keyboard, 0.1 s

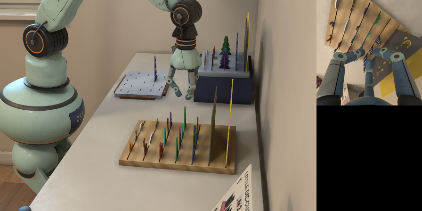R 73 524 1201, -1 100 0, 98 1 -18, 23, tips 0 -20 147, 17 10 147, -17 10 147. Base. Camera 712, -1 43 90, 100 3 0

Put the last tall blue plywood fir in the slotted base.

> d4 s23
